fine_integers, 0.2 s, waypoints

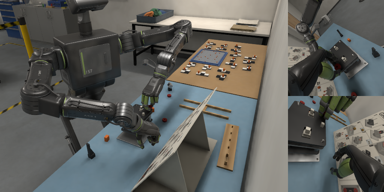R 518 -13 58, 0 0 -100, 11 99 0, 31, tips 15 24 125, 24 70 125, 6 69 125, -10 40 66, -21 39 59. L 391 105 133, 1 0 -100, -26 96 0, 17, tips 16 -32 124, 24 -64 125, 6 -63 125, -10 -42 56, -22 -41 51. Base. Camera 1053 -429 673, -69 52 -50, 61 79 -2
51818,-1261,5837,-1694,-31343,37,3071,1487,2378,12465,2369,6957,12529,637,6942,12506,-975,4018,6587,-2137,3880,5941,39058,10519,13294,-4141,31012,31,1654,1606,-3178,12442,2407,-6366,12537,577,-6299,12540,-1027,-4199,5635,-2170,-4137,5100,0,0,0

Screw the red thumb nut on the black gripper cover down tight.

51787,-1305,5763,-1692,-31338,48,3081,1496,2387,12466,2368,6951,12526,639,6947,12503,-980,4014,6593,-2116,3882,5945,39266,10480,13274,10306,29642,43,248,1402,-4549,11964,2253,-5510,12264,569,-5519,12237,-1014,-4354,5563,-2095,-4057,5151,-1,-23,-4
